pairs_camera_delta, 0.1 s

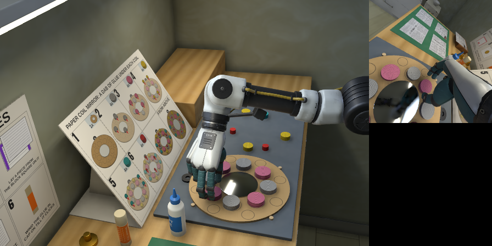R 70 151 954, 9 84 54, -42 52 -75, 47, tips 15 17 124, 24 80 125, 6 79 125, -10 40 65, -21 39 59. Base. Camera 684, -7 -85 -53

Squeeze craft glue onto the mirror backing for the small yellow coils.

position x=-4 y=-10 z=-8 rotation rx=-4.2 ry=+6.2 rz=+3.0 grip=-1 thumb thumb_x=+0 thumb_y=-1 thumb_z=+0 index index_x=+0 index_y=+2 index_z=+0 middle middle_x=+0 middle_y=+3 middle_z=+0 ring ring_x=+0 ring_y=+0 ring_z=+0 little little_x=+0 little_y=+0 little_z=+0 | base forward=+0 left=+0 turn_left=+0.0
